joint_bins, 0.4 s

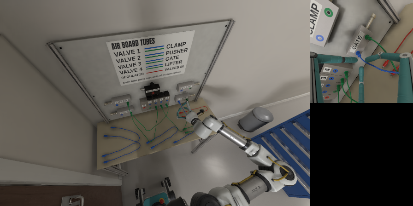R joints 104 91 -85 127 -136 46 55, 655 -380 127, 93 -1 -38, -38 0 -93, 24, tips 0 -18 168, 16 9 168, -16 9 168. Torso joints 208. Base. Head -16 53. Camera 212 -31 869, 57 -16 -80, -28 -96 0

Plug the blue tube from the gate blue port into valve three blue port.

148 140 136 122 213 160 53 36 128 128 128 128 128 128 128 128 128 126 128 128 128 128 128
